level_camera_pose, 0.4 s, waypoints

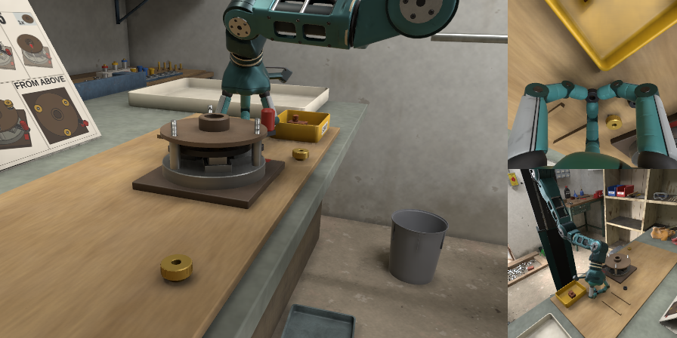R -12 224 801, 0 100 0, 2 0 -100, 16, tips 0 -17 135, 15 8 136, -13 7 136. Base. Camera 237, 1 34 94, 100 -2 0
R497556450500600500502500400016t500500500i500500500m500500500 B500500500

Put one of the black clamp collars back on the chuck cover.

R497537447500600500504500400001t500504497i492496494m508496495
